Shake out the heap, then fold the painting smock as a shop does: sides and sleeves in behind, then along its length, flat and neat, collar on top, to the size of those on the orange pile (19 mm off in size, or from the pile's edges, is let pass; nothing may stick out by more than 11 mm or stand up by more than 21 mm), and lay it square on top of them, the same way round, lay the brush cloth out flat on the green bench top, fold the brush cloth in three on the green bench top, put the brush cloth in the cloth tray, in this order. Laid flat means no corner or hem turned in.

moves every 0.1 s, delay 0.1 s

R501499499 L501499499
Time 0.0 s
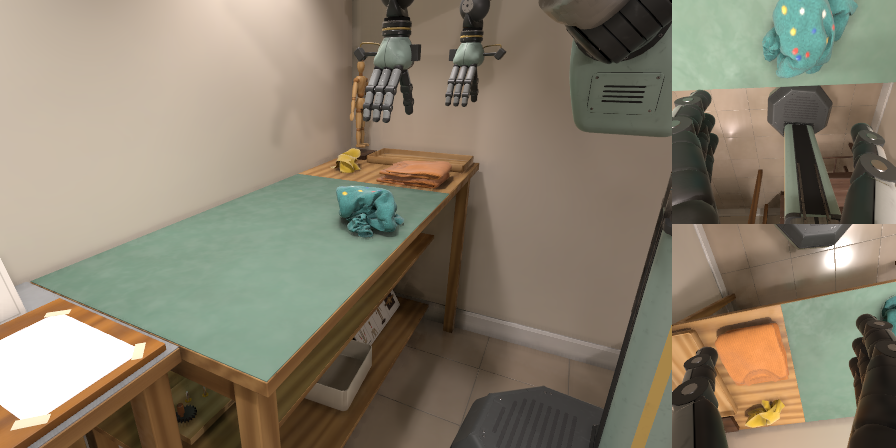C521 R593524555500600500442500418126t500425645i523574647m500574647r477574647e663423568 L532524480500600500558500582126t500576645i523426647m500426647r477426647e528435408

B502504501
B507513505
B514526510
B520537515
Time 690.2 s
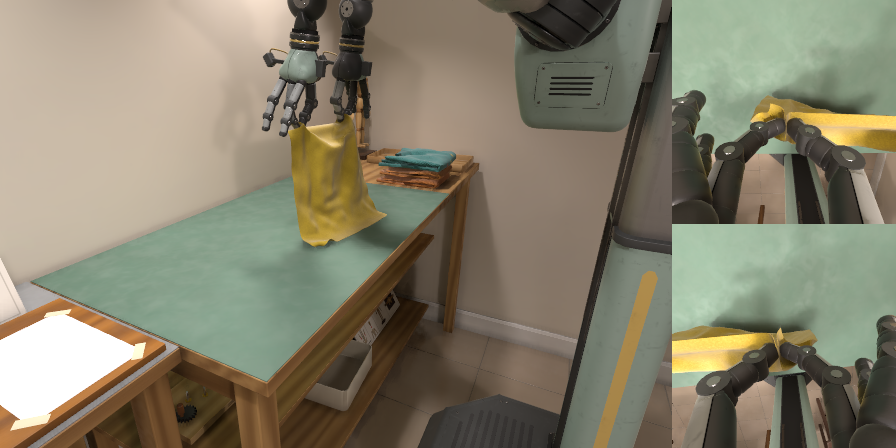C521 R506528515488599508554500584000t500487644i523588640m500503646r477579645e573437548 L481527476487599508554500584000t500511646i523422645m500495647r477422645e497439399

R522481494500499500500i500498501e517477497 L523479493t500482491i500501501m500523487e512479496
R524484493500498499500i500497501 L526483492499499499500t500479490m500527484
R524485492 L527487492499499499500t500482492m500523488
R523486492500499499500i500497501 L526488493500498499500t500481491m500525486e507490495
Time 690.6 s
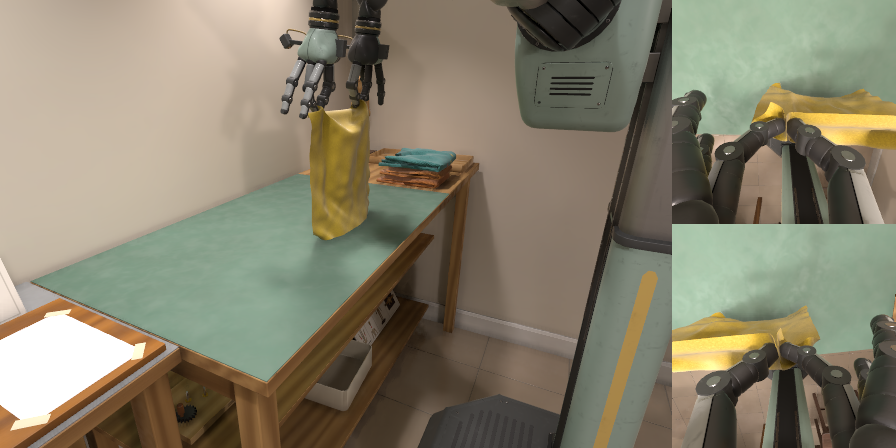C521 R515520512488599507552500586000t500487644i523583643m500503646r477578645e581429549 L492519472488599507552500585000t500511646i523422645m500495647r477422645e501431396

R524486493499499499500i500496502 L526488493t500482491m500523487e513483495
R524486493499498499500i500496502 L526487492499499499500t500481491m500525486
R524486493e516486499 L527486491499499499500t500482491m500523487e510488495
R524486492500499498500e518481494 L527486491499499499500
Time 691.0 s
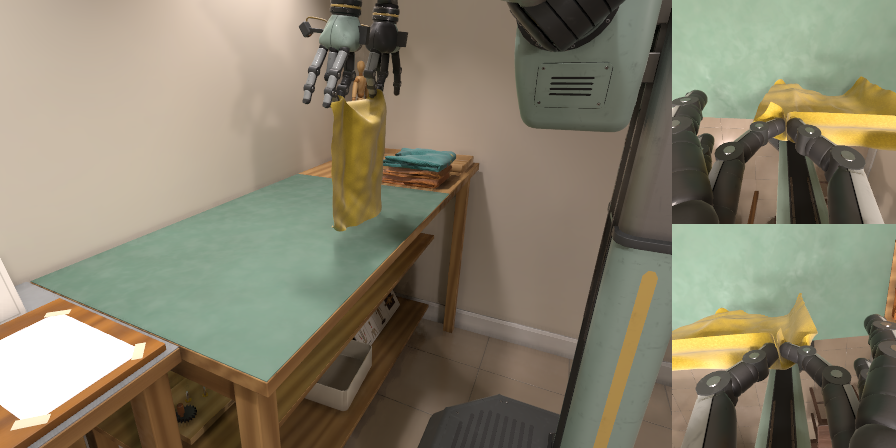C521 R525514509489599506550501587000t500487644i523579645m500503646r477578645e587426551 L503514469489599506550500587000t500511646i523423646m500495647r477422645e506425393

R524486492499499498500 L525486490499499499500
R522487493499498499500 L522488491500499499500
R514492496 L514493495500499499500
hold
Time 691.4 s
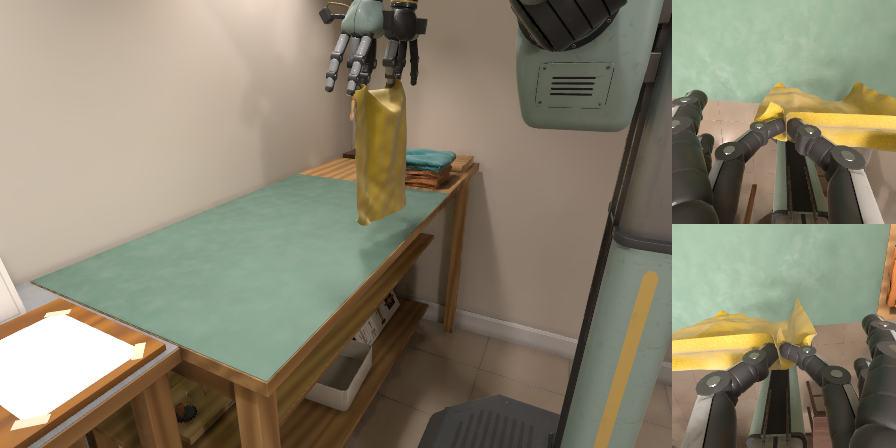C521 R535508505490599505548501588000t500487644i523578645m500503646r477578645e595420551 L513509465490599505549500587000t500511646i523423646m500495647r477422645e509421389

hold
hold
L501499499
hold
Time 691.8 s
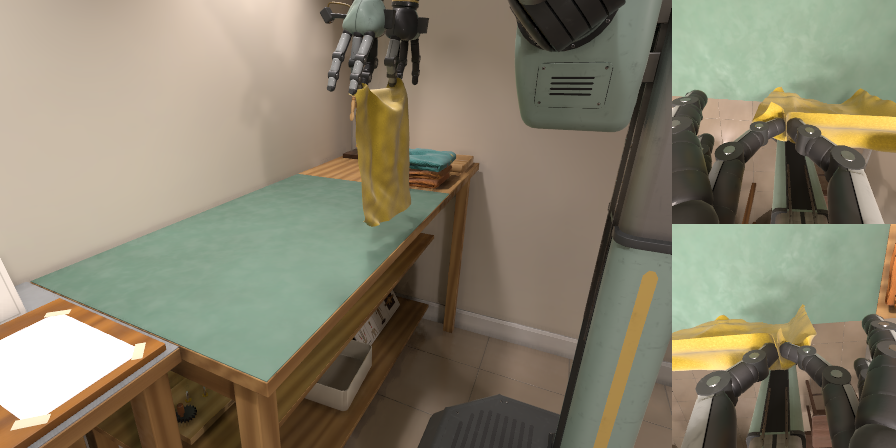C521 R535509506491599505548500588000t500487644i523578645m500503646r477578645e596420551 L513509465491599505548500588000t500511646i523423646m500495647r477422645e510421389

R502498498 L503498499
hold
hold
Lt500482492
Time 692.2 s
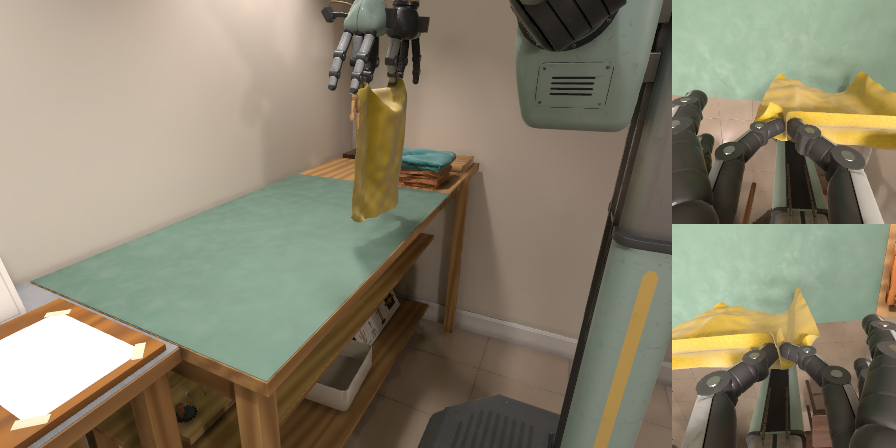C521 R535508505490599505548500588000t500487644i523578645m500503646r477578645e596419551 L513508465490599505548500588000t500511646i523423646m500495647r477422645e510421389

hold
hold
L502499499
hold
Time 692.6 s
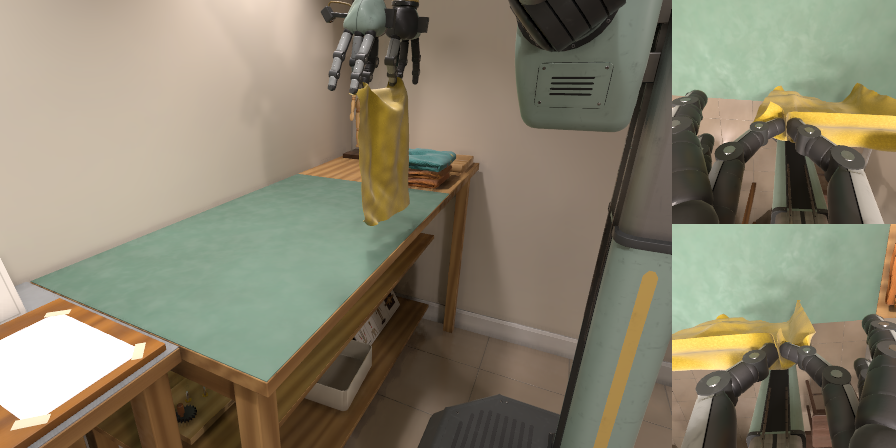C521 R535508505491599505548500588000t500487644i523578645m500503646r477578645e596419551 L513508465491599505548500588000t500511646i523423646m500495647r477422645e510421389

hold
hold
hold
hold
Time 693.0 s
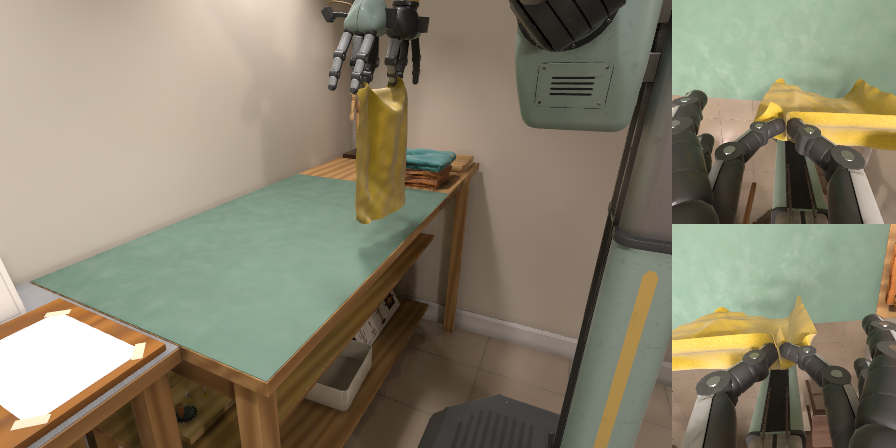C521 R535508505491599505548500588000t500487644i523578645m500503646r477578645e596419551 L513508465490599505548500588000t500511646i523423646m500495647r477422645e510421389

hold
hold
hold
hold
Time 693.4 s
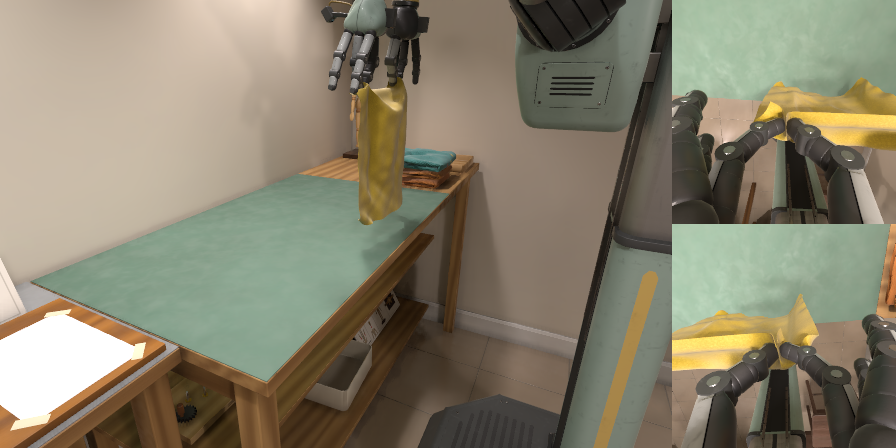C521 R535508505491599505548500588000t500487644i523578645m500503646r477578645e596419551 L513508465490599505548500588000t500511646i523423646m500495647r477422645e510421389

hold
hold
hold
hold
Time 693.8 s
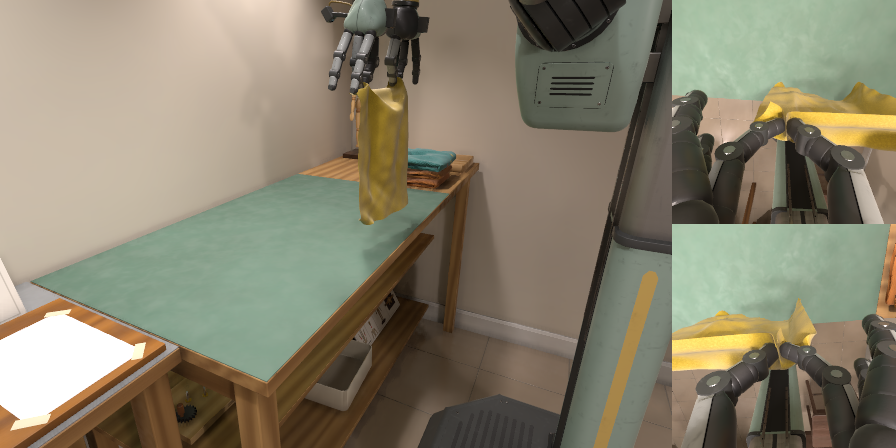C521 R535508505491599505548500588000t500487644i523578645m500503646r477578645e596419551 L513508465490599505548500588000t500511646i523423646m500495647r477422645e510421389

hold
hold
hold
hold
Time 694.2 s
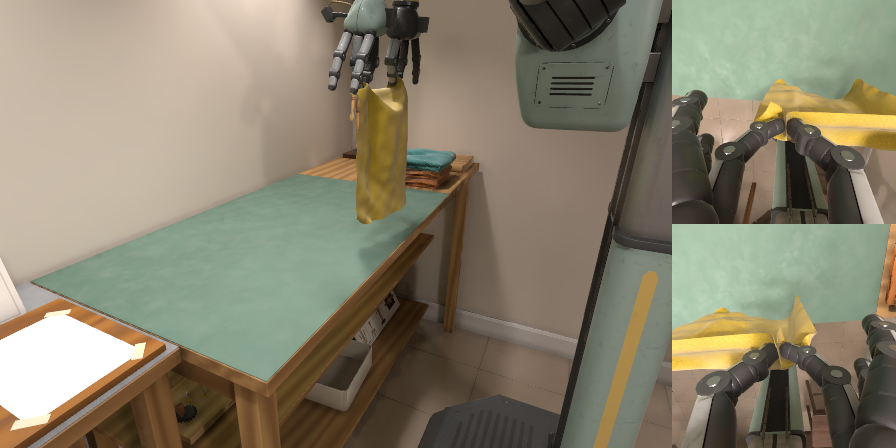C521 R535508505491599505548500588000t500487644i523578645m500503646r477578645e596419551 L513508465490599505548500588000t500511646i523423646m500495647r477422645e510421389

hold
hold
hold
hold
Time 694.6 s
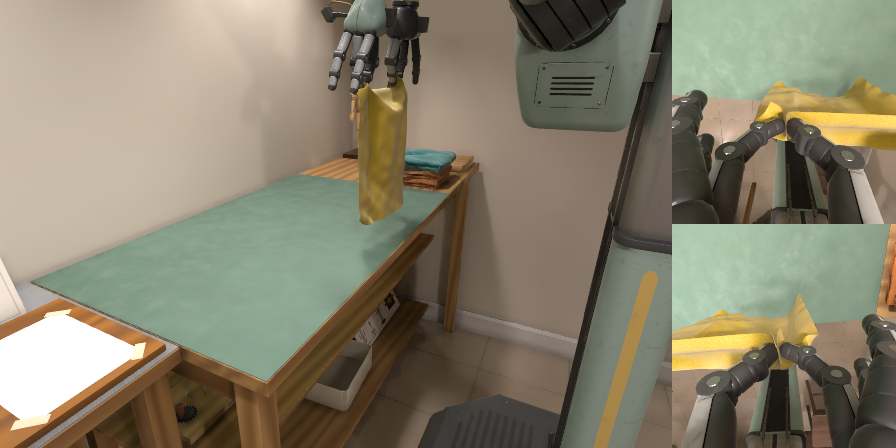C521 R535508505491599505548500588000t500487644i523578645m500503646r477578645e596419551 L513508465490599505548500588000t500511646i523423646m500495647r477422645e510421389

hold
hold
hold
hold
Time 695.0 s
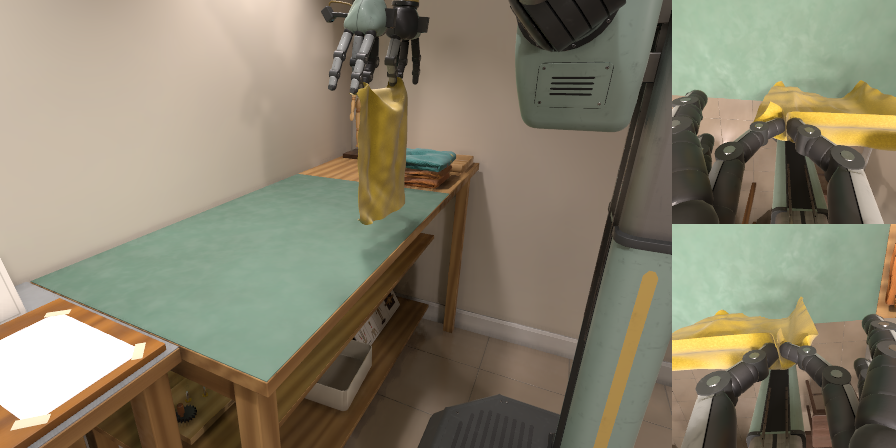C521 R535508505491599505548500588000t500487644i523578645m500503646r477578645e596419551 L513508465490599505548500588000t500511646i523423646m500495647r477422645e510421389

hold
hold
hold
hold
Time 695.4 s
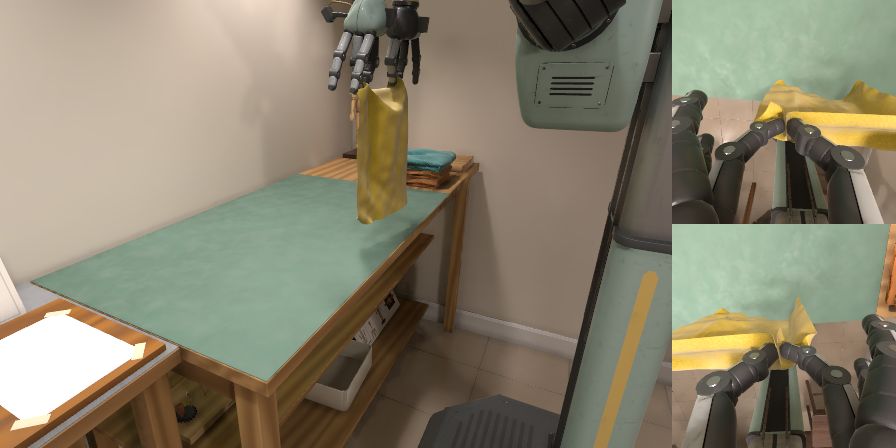C521 R535508505491599505548500588000t500487644i523578645m500503646r477578645e596419551 L513508465490599505548500588000t500511646i523423646m500495647r477422645e510421389

hold
hold
hold
hold
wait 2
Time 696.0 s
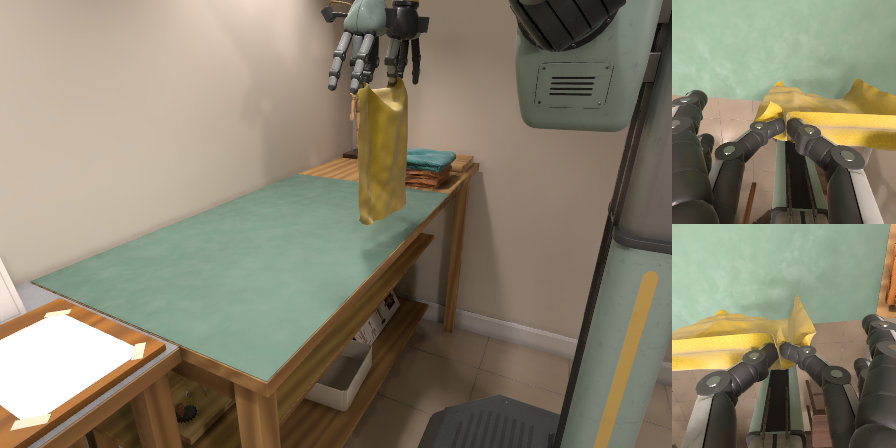C521 R535508505491599505548500588000t500487644i523578645m500503646r477578645e596419551 L513508465490599505548500588000t500511646i523423646m500495647r477422645e510421389

hold
hold
hold
hold
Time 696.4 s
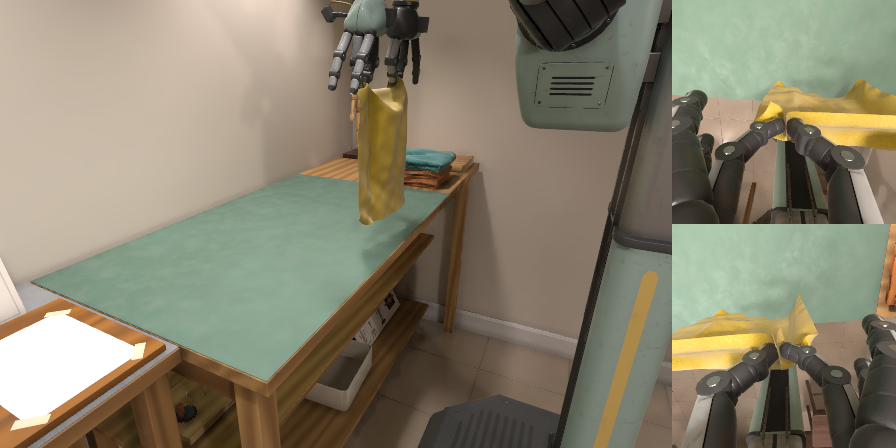C521 R535508505491599505548500588000t500487644i523578645m500503646r477578645e596419551 L513508465490599505548500588000t500511646i523423646m500495647r477422645e510421389

hold
hold
R509500496500500499500 L508500496499500499500
R516501492499500497500 L516500492499500497500
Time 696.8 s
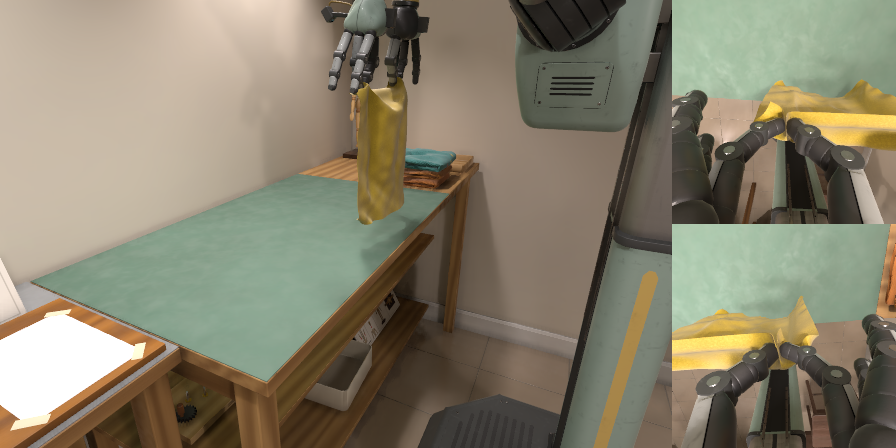C521 R535508505491599505548500588000t500487644i523578645m500503646r477578645e596419551 L513508465490599505548500588000t500511646i523423646m500495647r477422645e510421389

R519500492498500497500e504499502 L519500491499500497500
R520500492498500497500 L519500491498500497500
R519501492498500497500 L519500492498500497500
R518502492498500497500 L518501492498500497500
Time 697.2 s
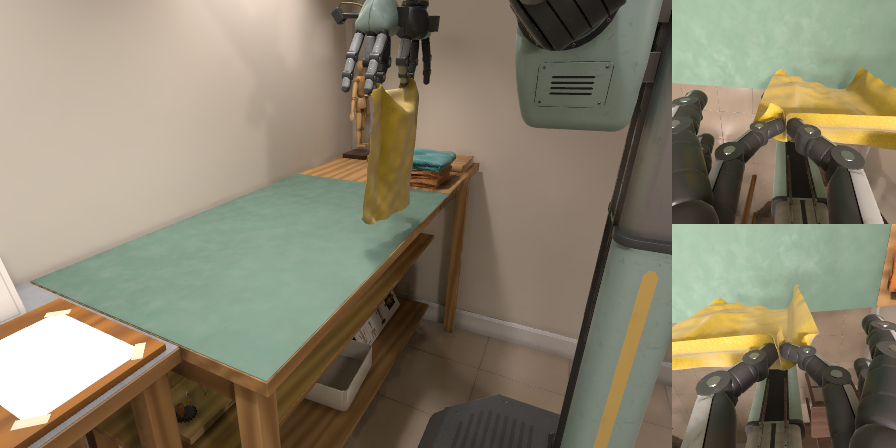C521 R542509502495600503548500588000t500487644i523578645m500503646r477578645e598419552 L520508461495600503548500588000t500511646i523423646m500495647r477422645e510421387

R518502492499500497500 L518501492498500497500
R519503492499500497500 L519502492498500497500e501500498
R517508493498500497500 L517507493499500497500
R515513494498500497500 L515513493499500497500
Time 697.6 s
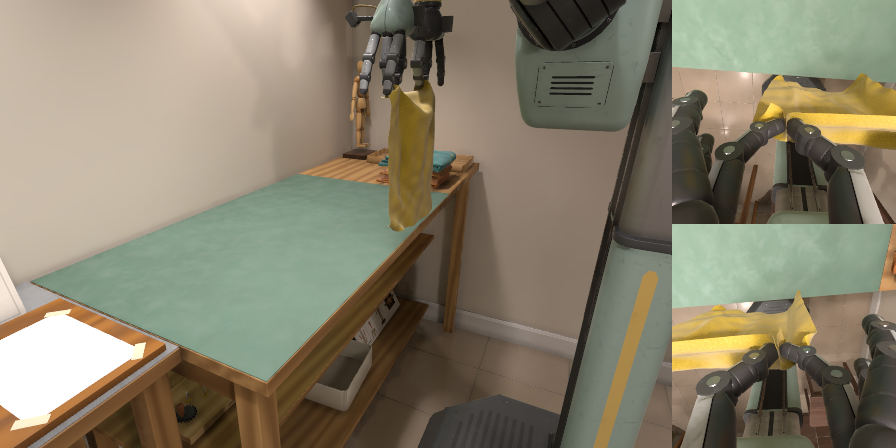C521 R550510498499600501548500588000t500487644i523578645m500503646r477578645e599420553 L528509458499600500548500588000t500511646i523423646m500495647r477422645e510421386

R513515495498500497500 L513516495498500497500
R512517496498500497500 L512517495498500497500
R513517496499500497500e494506503 L513516495499500497500
R512517495499500497500 L513517495499500497500
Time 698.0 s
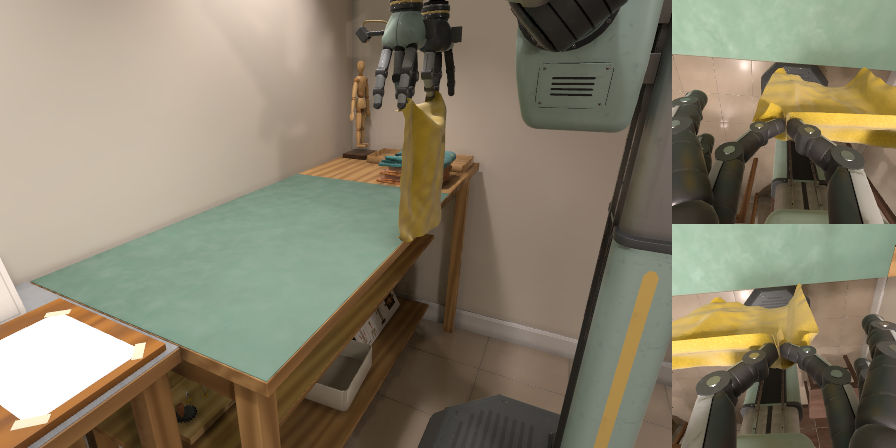C521 R555516496503600498548501588000t500487644i523578645m500503646r477578645e597424556 L533515456503600498548501588000t500511646i523423646m500495647r477422645e507424388

R508517496 L508518496t500481491m500525486
R503519498 L503520498t500482491m500523487e494507510
R501520499 L501520500
R501520500 L501520500t500481491m500525486
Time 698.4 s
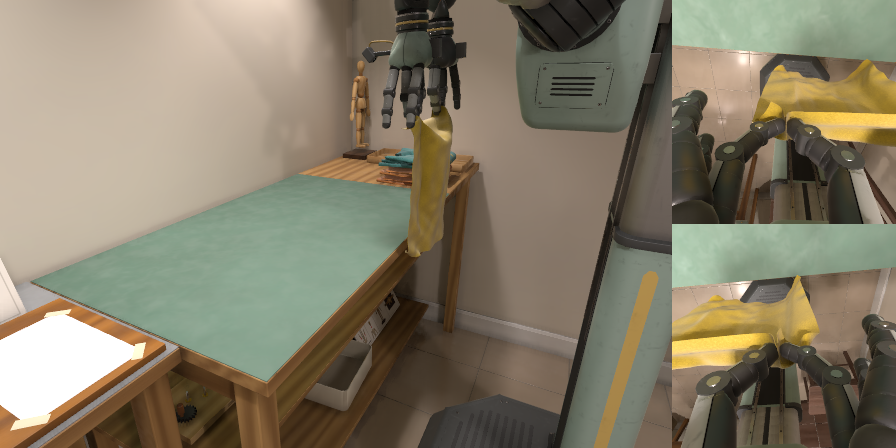C521 R559525495506600497548500587000t500487644i523578645m500503646r477578645e593427557 L537524454506600497548500588000t500511646i523423646m500495647r477422645e504427392

R501520500 L500520500t500482491m500524486
R502520499 L500520499m500523487
R502519499 L501519500
R501520500e489510499 L501519500
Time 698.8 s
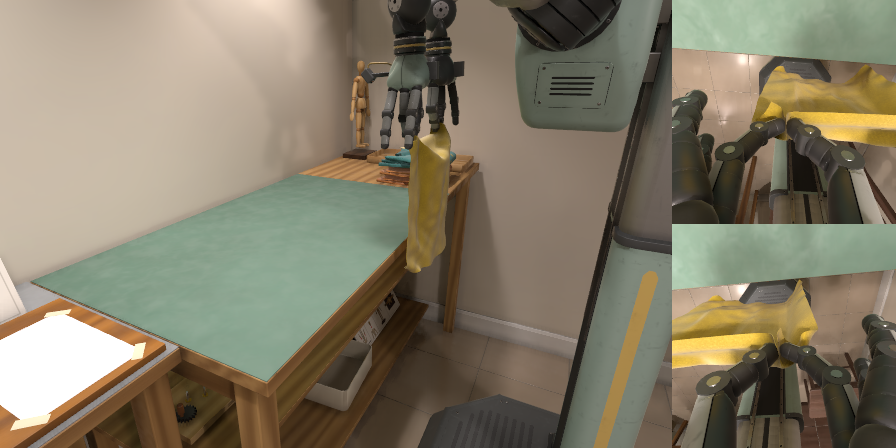C521 R559533495506600497548500587000t500487644i523578645m500503646r477578645e587432557 L537533454506600497548500588000t500511646i523423646m500495647r477422645e501432396

R501519500 L501519500
R501518499 L501519500
R501519500 L501520500e495510512
R501520501 L500520500
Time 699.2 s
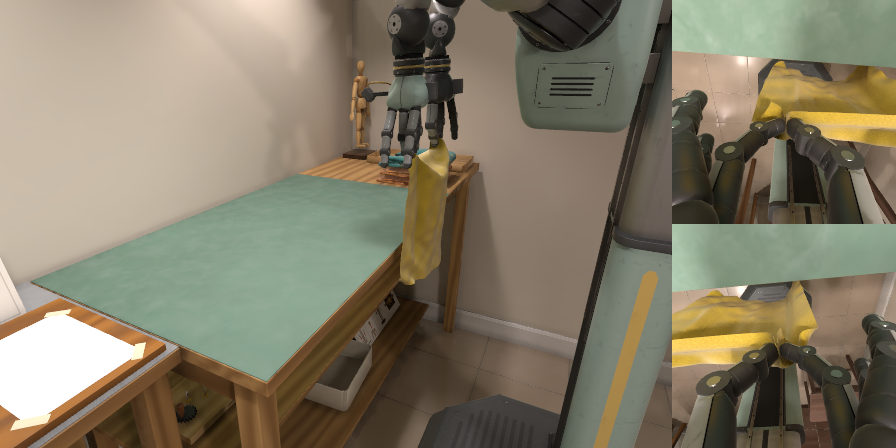C521 R559542495506600497548500587000t500487644i523578645m500503646r477578645e582436556 L537541454506600497548500588000t500511646i523423646m500495647r477422645e498437401

R497518502500500501500 L496519502
R493516504 L493517504500500501500
R492516505501500502500 L491516505501500502500
R491517506 L491516505501500502500
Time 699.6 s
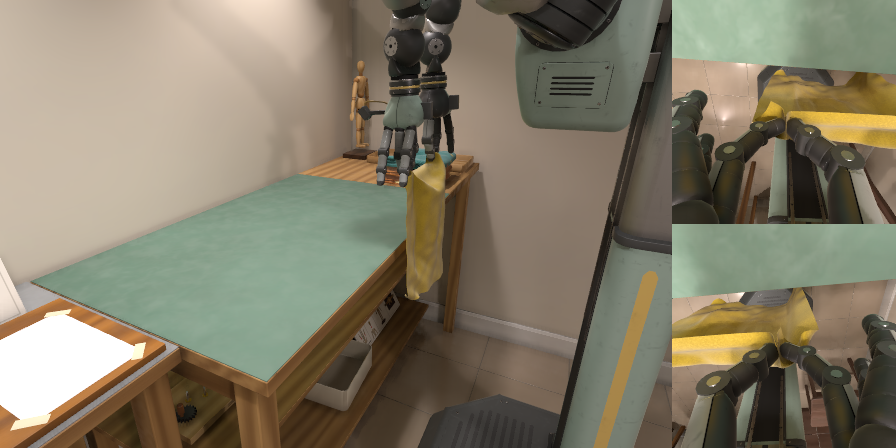C521 R558551495506600497548500587000t500487644i523578645m500503646r477578645e578442557 L536550455506600497548500588000t500511646i523423646m500495647r477422645e495442405

R491516506501500502500 L491515505501500502500
R490516505 L491515505
R490516505501500502500e492509498 L491515506501500501500
R490516505 L491515506501500502500
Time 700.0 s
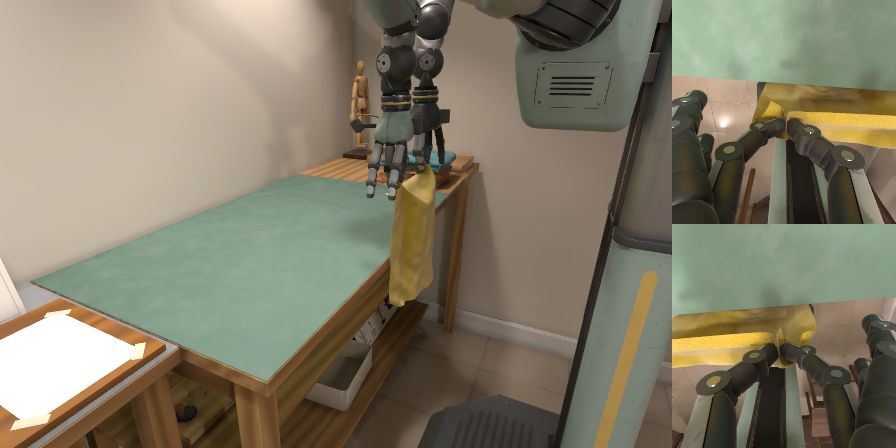C521 R553558498503600498548500588000t500487644i523578645m500503646r477578645e574448557 L531558458503600498548501588000t500511646i523423646m500495647r477422645e493448408

R490516505501500502500 L490516505501500502500
R490516505 L490516505501500502500
R491515506501500501500 L490516506
R491515506501500502500 L490516506501500501500
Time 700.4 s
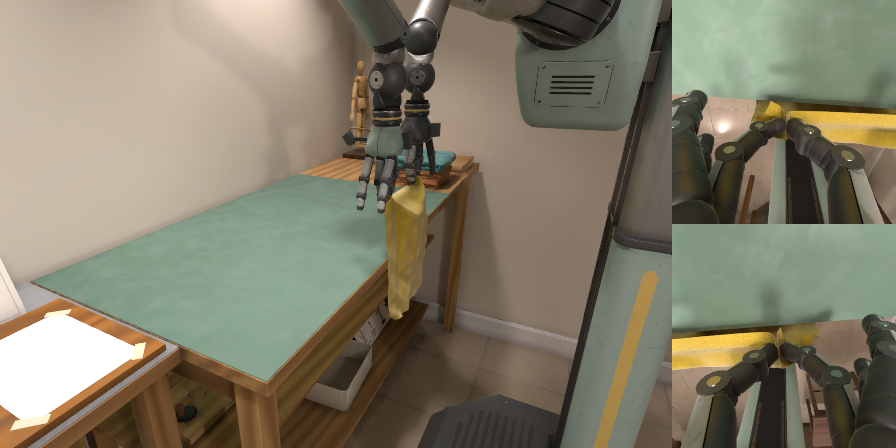C521 R548567501501600499548500588000t500487644i523578645m500503646r477578645e571452556 L526566461501600499548501588000t500511646i523423646m500495647r477422645e492453411

R488513507501500502500 L488513507502500502500
R486511508501500502500 L487510507e500505503
R486510507501500502500 L486508507501500502500
R486510507501500502500 L485509507501500502500
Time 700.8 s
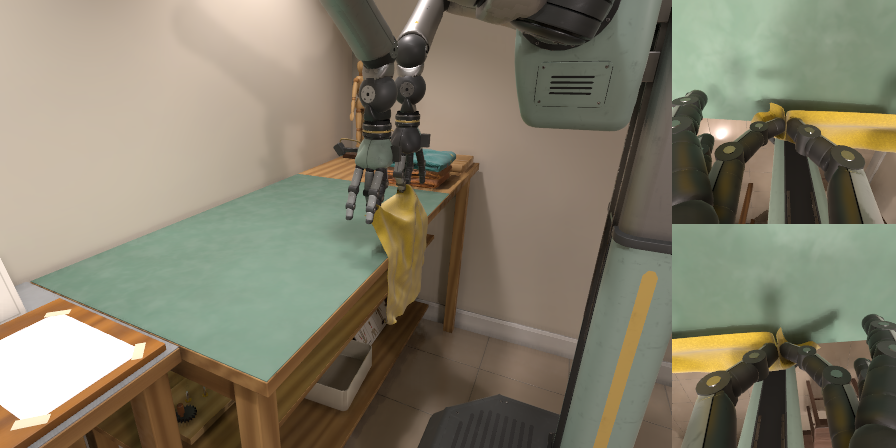C521 R542573504499600501548500588000t500487644i523578645m500503646r477578645e570457556 L520572464499600500548500588000t500511646i523423646m500495647r477422645e491457412

R485509508501500502500 L485509507501500502500
R485509508501500502500 L485510507501500502500
R485509509501500502500e496505498 L485510508501500502500
R486509508501500502500 L485509508501500502500
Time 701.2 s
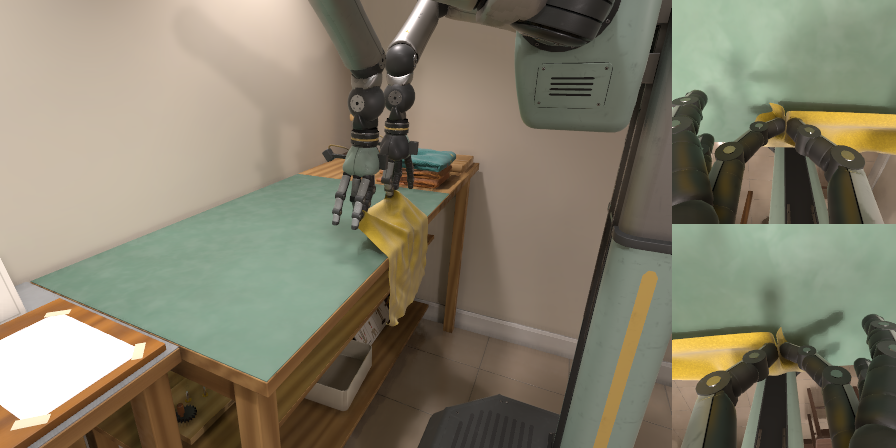C521 R535577508497600502548500588000t500487644i523578645m500503646r477578645e568460556 L513577468497600502548500588000t500511646i523423646m500495647r477422645e491460414

R485509508501500502500 L486509508501500502500e497514500
R485509508501500502500e498514502 L486509507501500502500e496519497
R484506508e500517505 L485506507
R484504509 L483503509501500501500
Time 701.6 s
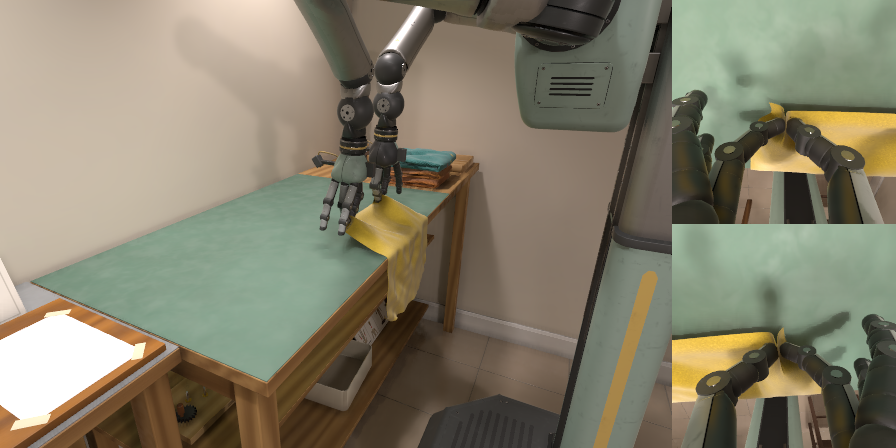C521 R528582512494600503548500588000t500487644i523578645m500503646r477578645e567464556 L506581471494600503548501588000t500511646i523423646m500495647r477422645e490465414

R484503510501500502500 L483502510501500501500
R484501510 L484502509501500501500
R483501509 L484502509
R483503509500500501500 L484503510501500502500
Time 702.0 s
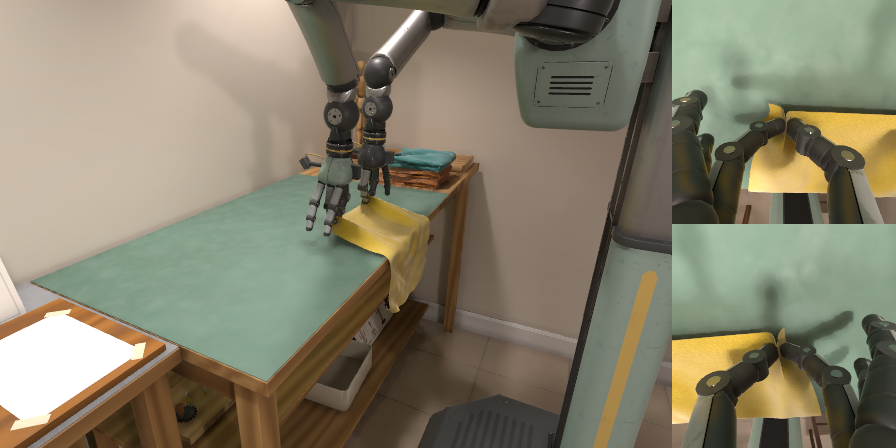C521 R521584516493600504548500588000t500487644i523578645m500503646r477578645e566467556 L499583475493600504548500588000t500511646i523423646m500495647r477422645e489467415

R484503509 L484503510
R484503509501500501500 L484502509
R484503509501500501500 L484502509
R485502508 L484502509501500501500
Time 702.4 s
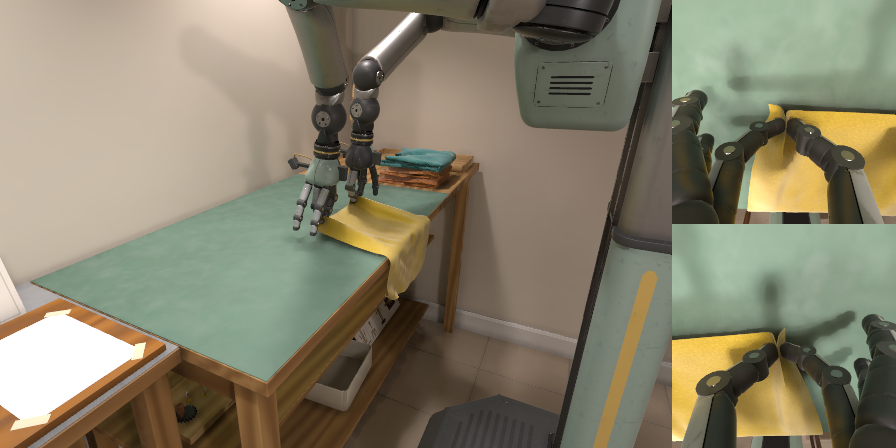C521 R513585520492600504548500588000t500487644i523578645m500503646r477578645e565469555 L492584480492600504548500588000t500511646i523423646m500495647r477422645e490469417

R491501505500500501500 L490501505
hold
R501499500 L501499499500500501500
hold
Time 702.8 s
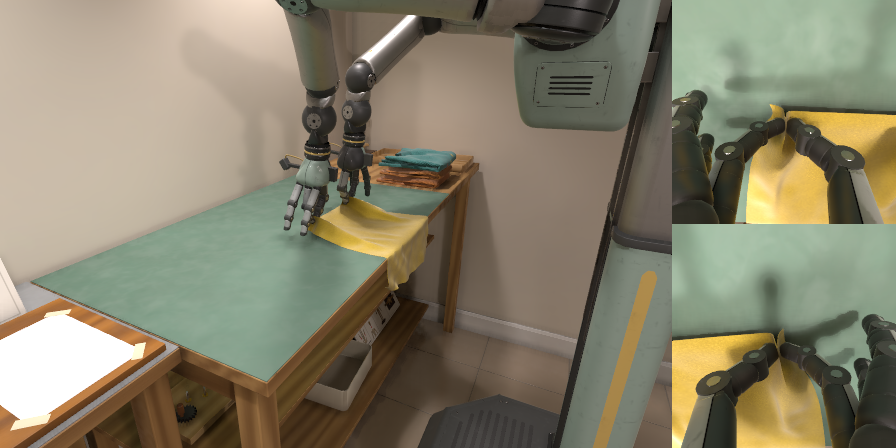C521 R508586523491599505548500588000t500487644i523578645m500503646r477578645e564470554 L486585483491599505548500587000t500511646i523423646m500495647r477422645e490470419

hold
L501499500
hold
R500499500 L500500501
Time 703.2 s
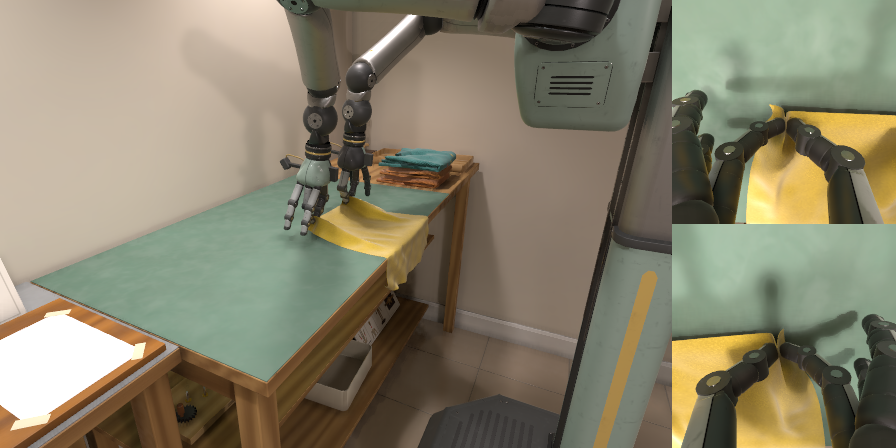C521 R508586523491599505548500588000t500487644i523578645m500503646r477578645e564470554 L486585483490599505548500587000t500511646i523423646m500495647r477422645e490470419

hold
hold
L501499499
hold
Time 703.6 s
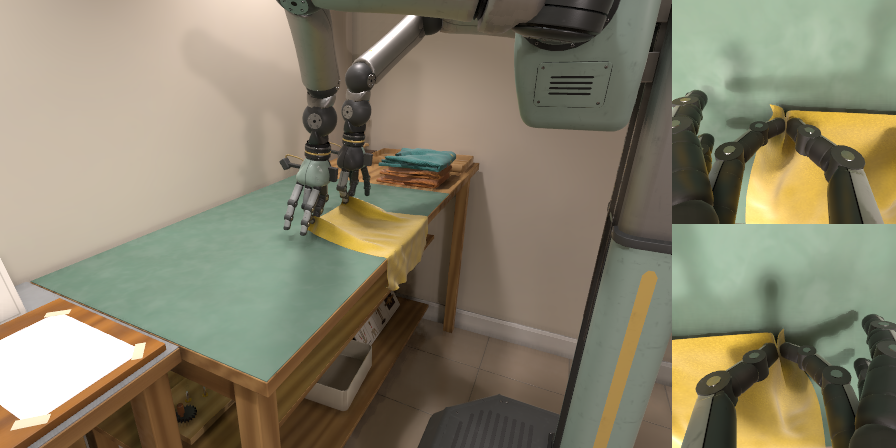C521 R507586523491599505548500588000t500487644i523578645m500503646r477578645e564470554 L486585483490599505548500587000t500511646i523423646m500495647r477422645e490470419

hold
hold
hold
R496500503 L496500503
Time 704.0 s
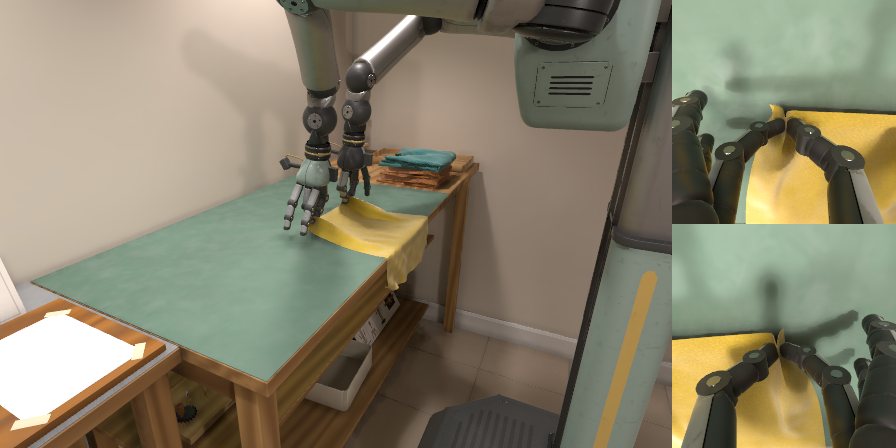C521 R508586523491599505548500588000t500487644i523578645m500503646r477578645e564470554 L486585483490599505548500587000t500511646i523423646m500495647r477422645e490470419

R491501506 L490500506
R488501508 L488501507
R488501508 L489502508
R489502507 L490502508
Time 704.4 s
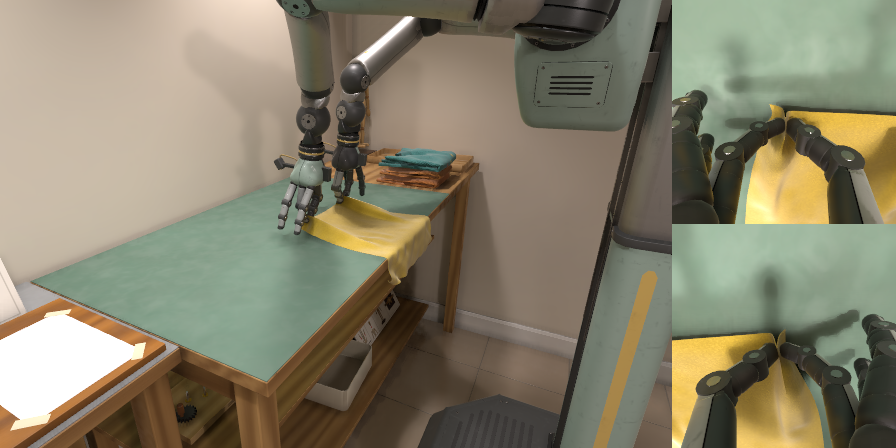C521 R503587526491599505548500588000t500487644i523578645m500503646r477578645e563471553 L481586486491599505548500588000t500511646i523423646m500495647r477422645e491471421

R490502507 L490501507
R489500507 L489500507
R489500507 L489500507
R492500507 L492500506
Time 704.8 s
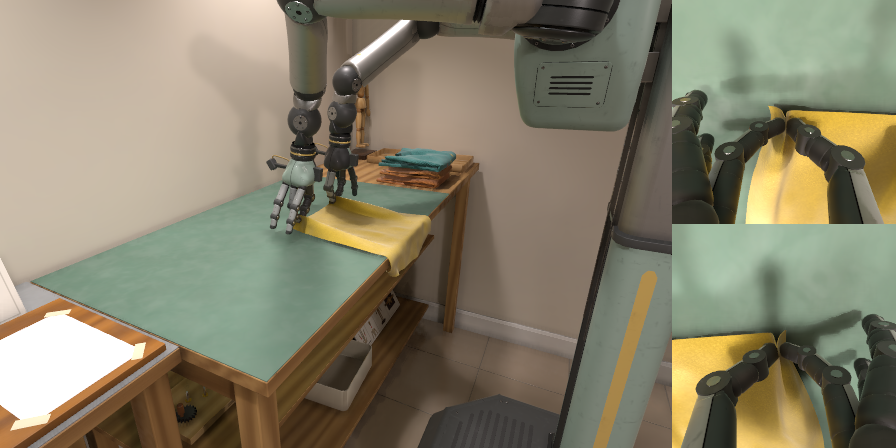C521 R498588529491599504548500588000t500487644i523578645m500503646r477578645e561472551 L476587489491599505548500587000t500511646i523423646m500495647r477422645e491472424

R494500507 L494501505
R496500506 L495500506
R496499506 L495500506
R496499505 L495500505
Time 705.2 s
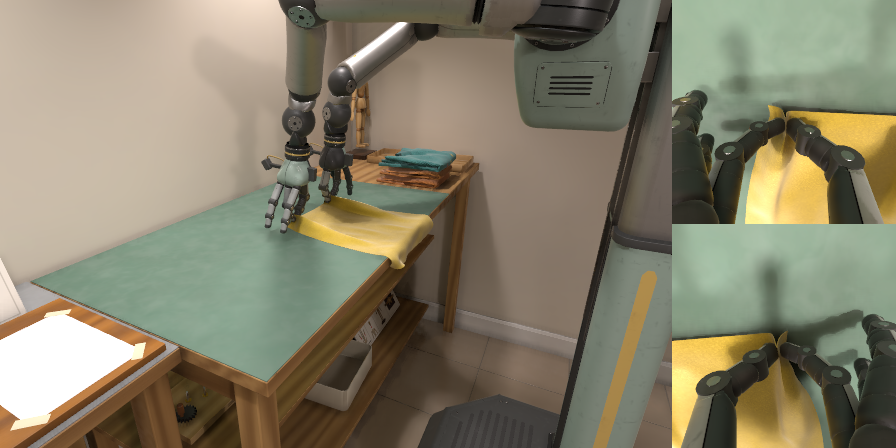C521 R495588532491599505548500588000t500487644i523578645m500503646r477578645e560473550 L473587492491599505548500587000t500511646i523423646m500495647r477422645e492474427

R496500505 L495500505
R496500505 L496499505
R495500506 L496499505
R495500506e498509498 L495500505
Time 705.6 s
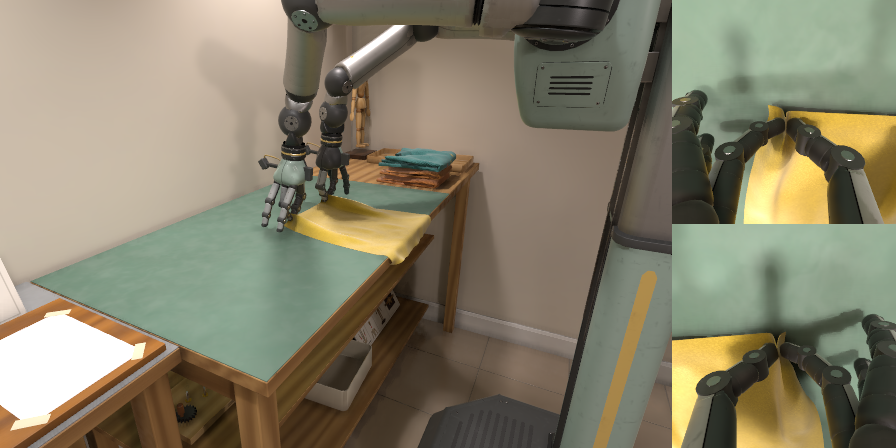C521 R492588535491599505548500588000t500487644i523578645m500503646r477578645e560474549 L471588495491599505549500587000t500511646i523423646m500495647r477422645e493475430

R496499506 L495500505
R498499504 L497499503
hold
hold
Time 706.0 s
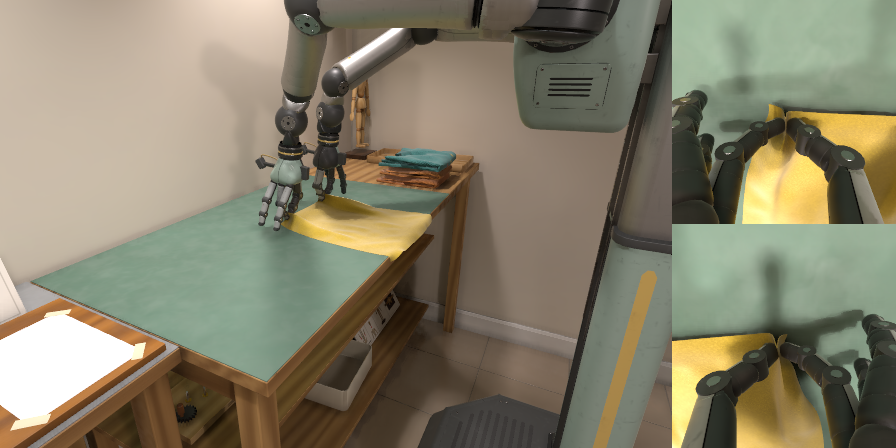C521 R491588537491599504548501588000t500487644i523578645m500503646r477578645e559476549 L469588497491599505549500587000t500511646i523423646m500495647r477422645e494476432

hold
hold
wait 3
R499499502 L499499501
R496499504501500501500 L497499503
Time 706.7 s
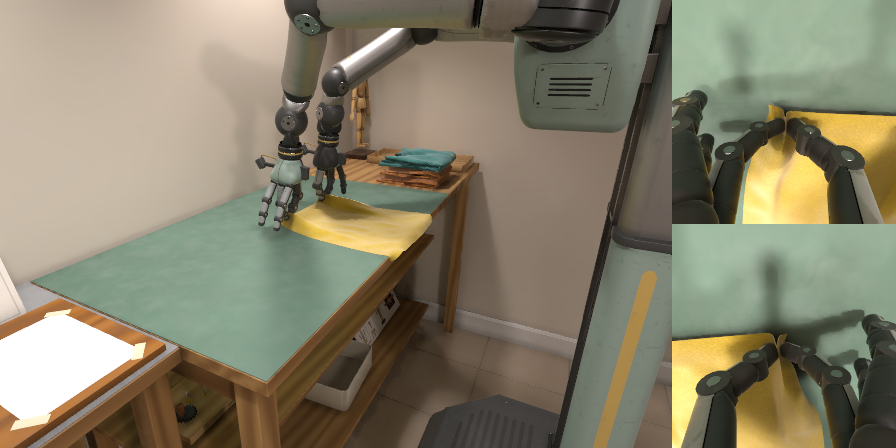C521 R491588537491599505548500588000t500487644i523578645m500503646r477578645e559476549 L469588497490599505548500587000t500511646i523423646m500495647r477422645e494476432

R495500505 L495499504500500501500e501509505
R495500505 L495500504
R495499505501500501500 L495500504501500501500
R495499505 L495498505
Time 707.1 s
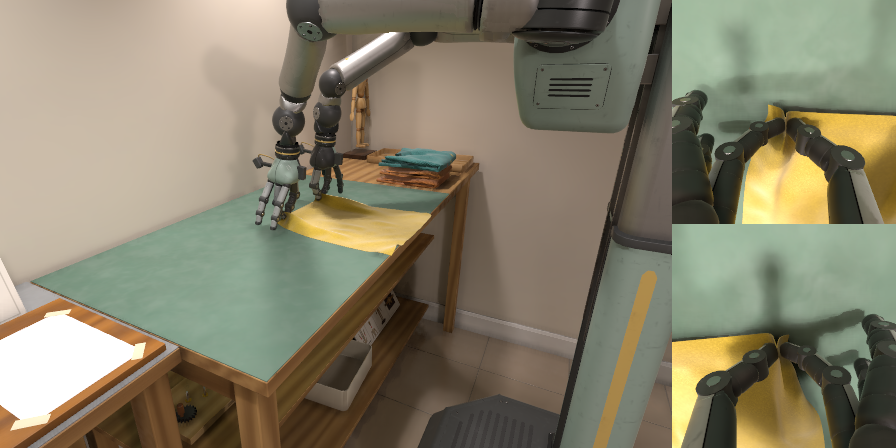C521 R488589539490599505548500588000t500487644i523578645m500503646r477578645e558477548 L466588499490599505548500588000t500511646i523423646m500495647r477422645e495478433

R496499505500500501500 L495498505
R496499505500500501500 L495499505500500501500
R495499505501500501500e497508497 L495499504501500502500
R495499504501500501500 L495499504
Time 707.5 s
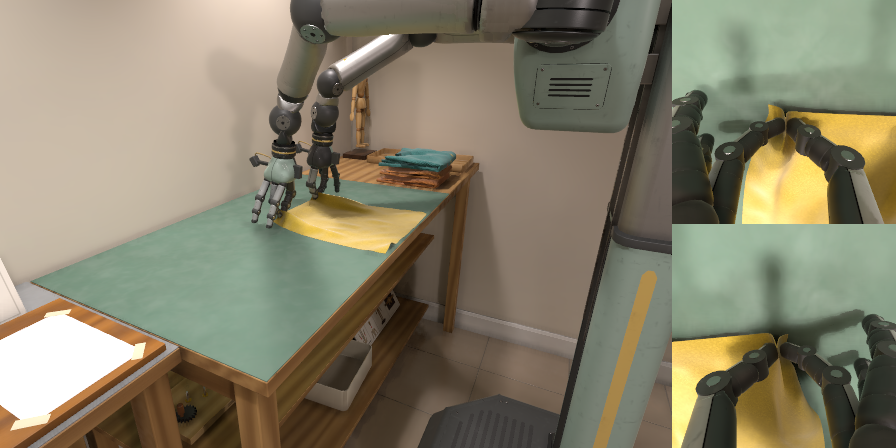C521 R485589542488599506548500588000t500487644i523578645m500503646r477578645e558477547 L463588501488599506548500587000t500511646i523423646m500495647r477422645e496479436

R495498504e497509497 L494499504
R494498503501500501500 L495499503500500501500
R495499503 L495499503
R495499504500500501500 L494498504501500501500
